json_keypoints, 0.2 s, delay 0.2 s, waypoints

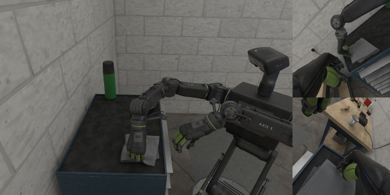R 630 -245 38, -13 -11 -98, 74 66 -17, 0, tips 15 46 122, 22 50 126, 5 49 126, -13 47 122, -28 49 109. L 537 -105 142, 12 -12 -99, -70 69 -17, 26, tips 15 -26 124, 21 -67 125, 4 -68 126, -13 -68 122, -28 -70 109. Camera 1040 188 673, -61 -62 -49, -72 70 2
{"right": {"points": [645.4, -231.0, 155.9, 622.3, -251.2, 39.5, 637.0, -238.1, 36.0], "thumb": [15.2, 45.5, 122.4], "index": [21.6, 50.5, 125.7], "middle": [5.1, 48.6, 126.1], "ring": [-12.9, 46.5, 122.1], "little": [-27.9, 48.9, 109.2]}, "left": {"points": [521.7, -90.5, 260.3, 520.5, -88.9, 138.1, 552.9, -120.6, 146.0], "thumb": [15.3, -26.5, 124.3], "index": [20.8, -67.3, 125.4], "middle": [4.0, -67.7, 125.6], "ring": [-12.9, -68.2, 121.6], "little": [-28.0, -69.9, 108.7]}}

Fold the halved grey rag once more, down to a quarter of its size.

{"right": {"points": [643.9, -233.2, 151.0, 615.1, -257.9, 35.8, 641.0, -235.1, 29.8], "thumb": [14.8, 27.4, 124.5], "index": [22.7, 66.1, 125.5], "middle": [3.7, 66.5, 125.8], "ring": [-12.9, 66.1, 123.0], "little": [-28.1, 69.9, 110.4]}, "left": {"points": [521.9, -90.5, 260.2, 520.5, -88.7, 138.0, 553.2, -120.8, 146.0], "thumb": [15.2, -25.9, 124.8], "index": [20.7, -68.2, 125.5], "middle": [3.8, -68.6, 125.3], "ring": [-12.8, -67.6, 121.7], "little": [-27.9, -70.0, 108.7]}}
